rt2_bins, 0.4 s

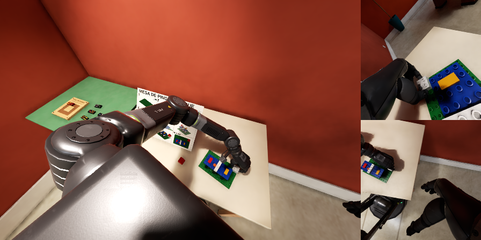R 331 -330 322, -57 29 -77, 82 8 -57, 96, tips 15 -12 123, 21 106 124, 4 106 125, -13 107 122, -28 104 102. L 401 -64 25, -1 -3 -100, -3 100 -3, 14, tips 14 -27 124, 15 -67 125, 6 -45 63, -10 -43 56, -22 -42 51. Base. Head 40 52. Camera 46 47 723, 47 40 -79, 64 -77 0

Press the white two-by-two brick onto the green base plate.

0 128 128 129 128 128 128 0 128 128 128 128 128 128 128 128 128 128 128 128 128 128 128 129 128 131 128 128 128 255 125 155 138 123 104 139 128 128 128 128 128 128 128 128 128 128 128 128 128 128
